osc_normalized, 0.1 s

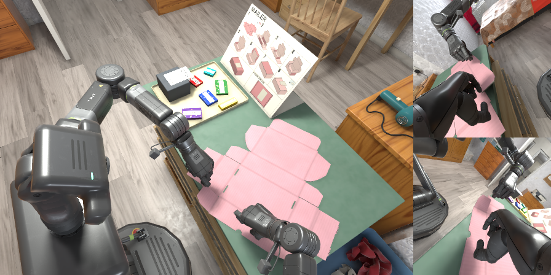R 452 -142 49, -2 9 -100, -25 96 10, 14, tips 17 26 106, 17 67 108, 6 43 74, -9 40 66, -21 39 59. L 399 72 50, 3 -9 -100, -24 96 -10, 14, tips 17 -26 106, 18 -67 108, 6 -44 74, -10 -40 66, -21 -39 59. Base. Camera 241 -258 876, 27 48 -84, 87 -49 0

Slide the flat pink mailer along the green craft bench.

[0.000, 0.000, 0.000, 0.000, 0.000, 0.000, 0.76, 0.001, 0.006, 0.000, 0.000, 0.000, 0.000, 0.000, 0.000, 0.000, 0.000, 0.000, 0.000, 0.000, 0.000, 0.000, -0.001, 0.001, -0.004, 0.000, 0.000, 0.000, 0.76, 0.000, 0.000, 0.000, 0.000, 0.000, 0.000, 0.000, 0.000, 0.000, 0.000, 0.000, 0.000, 0.000, 0.000, 0.000, 0.000, 0.000, 0.000]
